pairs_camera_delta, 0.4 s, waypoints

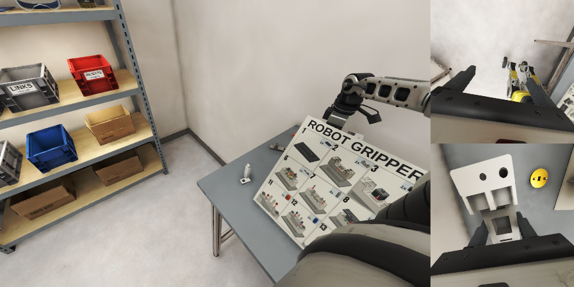R 420 -18 641, 0 75 66, -67 49 -55, 56. L -392 120 79, 0 75 66, 85 -34 39, 110. Base. Head -31 41. Camera 505, 0 -75 -66

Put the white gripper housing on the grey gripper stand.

R: position x=-3 y=-1 z=-2 rotation rx=-0.2 ry=-0.1 rz=+0.2 grip=-10 | L: position x=+0 y=+0 z=+0 | base forward=+1 left=+0 turn_left=+0.0
